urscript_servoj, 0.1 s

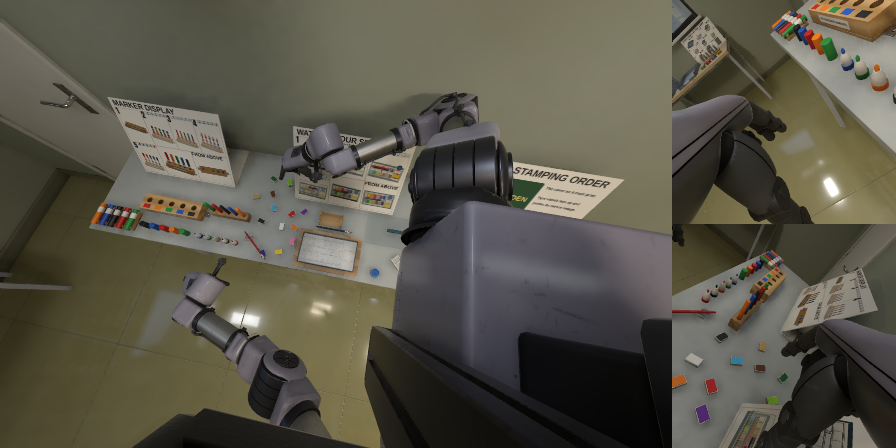R joints -33 57 126 22 -50 41, 372 -411 210, 0 0 -100, 100 0 0, 72, tips 15 -12 123, 26 105 125, 5 44 75, -11 40 66, -27 38 60. L joints 35 -17 40 154 40 -160, 623 -24 60, 0 0 -100, -100 0 0, 96, tips 15 12 123, 26 -105 124, 5 -106 125, -16 -106 122, -40 -102 103. Torso joints 653. Base. Camera 170 -51 888, 6 -31 -95, -98 -19 0
servoj([-0.5720, 0.9986, 2.2045, 0.3915, -0.8690, 0.7089]) # right
rq_move(64) # right
set_thumb([0.015, -0.012, 0.123]) # right
set_index([0.026, 0.105, 0.125]) # right
set_middle([0.005, 0.044, 0.075]) # right
set_ring([-0.011, 0.040, 0.066]) # right
set_little([-0.027, 0.038, 0.060]) # right
servoj([0.6040, -0.2916, 0.6953, 2.6827, 0.7051, -2.7941]) # left
rq_move(0) # left
set_thumb([0.015, 0.012, 0.123]) # left
set_index([0.026, -0.105, 0.124]) # left
set_middle([0.005, -0.106, 0.125]) # left
set_ring([-0.016, -0.106, 0.122]) # left
set_little([-0.040, -0.102, 0.103]) # left
set_torso([0.653])
set_base([0.000, 0.000, 0.0000])

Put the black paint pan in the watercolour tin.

servoj([-0.5536, 0.9722, 2.2051, 0.3977, -0.8880, 0.6815]) # right
rq_move(65) # right
set_index([0.026, 0.104, 0.124]) # right
set_middle([0.005, 0.043, 0.075]) # right
servoj([0.6072, -0.2878, 0.6932, 2.6859, 0.7042, -2.7969]) # left
set_base([0.002, 0.004, 0.0000])
